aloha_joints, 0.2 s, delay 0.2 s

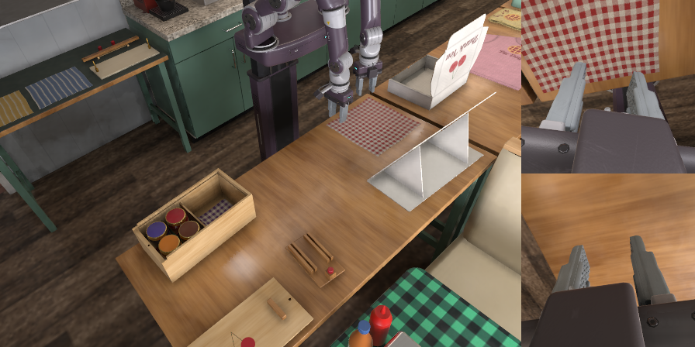R joints -11 51 -3 121 0 12 -80, 407 -122 174, -1 0 -100, 100 3 -1, 43. L joints -23 32 27 105 1 16 1, 380 54 191, 0 0 -100, -36 -93 0, 43. Torso joints 854. Base. Camera 1223 -981 1092, -60 36 -71, 60 79 -10
[-0.398, 0.556, 0.466, 1.839, 0.013, 0.278, 0.016, 0.46, -0.193, 0.897, -0.059, 2.105, -0.006, 0.203, -1.404, 0.46, 0.854, 0.000, 0.000, 0.000]

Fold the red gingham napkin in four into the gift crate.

[-0.328, 0.543, 0.487, 1.866, 0.000, 0.240, 0.241, 0.46, -0.252, 0.938, -0.052, 2.065, 0.005, 0.195, -1.357, 0.46, 0.854, 0.000, 0.000, 0.000]
